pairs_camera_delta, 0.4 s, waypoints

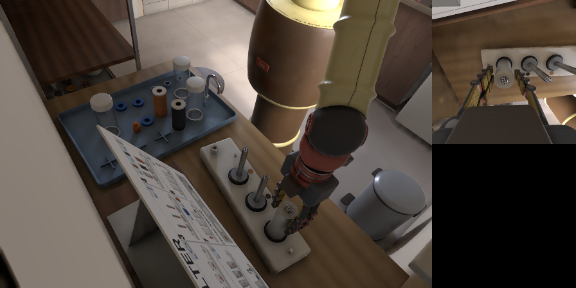R 157 154 642, -8 64 77, -48 -70 53, 54. Base. Camera 720, 8 -63 -77

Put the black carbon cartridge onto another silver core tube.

position x=-9 y=-63 z=-43 | base forward=+0 left=+0 turn_left=+0.0
